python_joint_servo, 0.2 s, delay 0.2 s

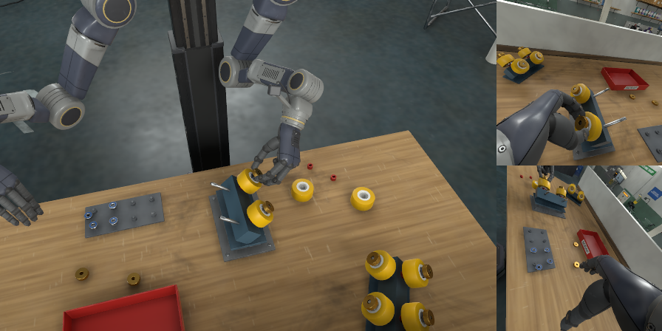R joints 69 44 -19 76 56 -114 -74, 389 -491 153, 0 1 -100, 71 70 0, 96, tips 15 -12 123, 21 106 124, 4 106 125, -13 107 122, -28 104 102. L joints 87 -22 -75 117 22 -82 7, 425 58 128, -1 -71 -70, -99 -10 11, 22, tips 15 -28 124, 23 -64 125, 6 -66 125, -10 -41 57, -22 -41 52. Torso joints 665. Base. Camera 1010 -122 870, -63 16 -76, 25 97 0
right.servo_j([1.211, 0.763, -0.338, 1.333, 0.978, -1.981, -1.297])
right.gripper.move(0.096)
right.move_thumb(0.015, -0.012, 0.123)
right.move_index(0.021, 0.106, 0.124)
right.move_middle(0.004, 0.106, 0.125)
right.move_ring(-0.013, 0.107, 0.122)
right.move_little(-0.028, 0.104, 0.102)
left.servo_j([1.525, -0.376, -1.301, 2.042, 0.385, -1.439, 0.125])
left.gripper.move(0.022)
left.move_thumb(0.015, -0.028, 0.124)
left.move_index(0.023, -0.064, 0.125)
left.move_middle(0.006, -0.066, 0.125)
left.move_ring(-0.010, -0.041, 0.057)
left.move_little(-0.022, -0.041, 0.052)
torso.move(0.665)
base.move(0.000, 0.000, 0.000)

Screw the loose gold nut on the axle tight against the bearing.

right.servo_j([1.210, 0.763, -0.338, 1.332, 0.977, -1.979, -1.297])
left.servo_j([1.528, -0.159, -1.238, 1.853, 0.979, -1.400, -0.504])
left.gripper.move(0.007)
left.move_thumb(0.016, -0.043, 0.120)
left.move_index(0.022, -0.055, 0.123)
left.move_middle(0.006, -0.061, 0.124)
left.move_ring(-0.010, -0.043, 0.056)
left.move_little(-0.021, -0.041, 0.051)
